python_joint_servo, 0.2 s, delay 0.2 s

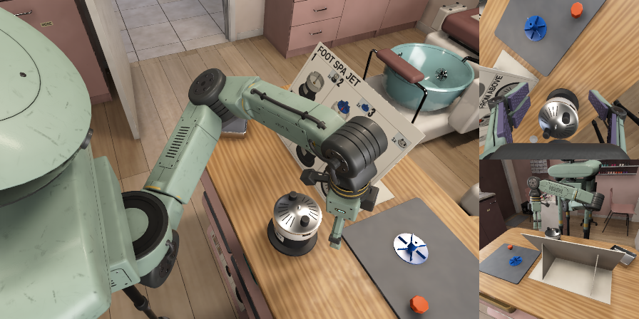R joints -50 107 60 119 -108 -102 -23, 621 -92 175, 22 -2 -97, -77 -62 -16, 100. Torso joints 618. Base. Camera 294 -310 752, 25 60 -76, 92 -39 0
arm.servo_j([-0.868, 1.861, 1.044, 2.081, -1.880, -1.785, -0.409])
arm.gripper.move(0.100)
torso.move(0.618)
base.move(0.000, 0.000, 0.000)

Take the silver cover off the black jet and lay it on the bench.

arm.servo_j([-1.081, 1.890, 1.042, 2.087, -2.095, -1.824, -0.921])
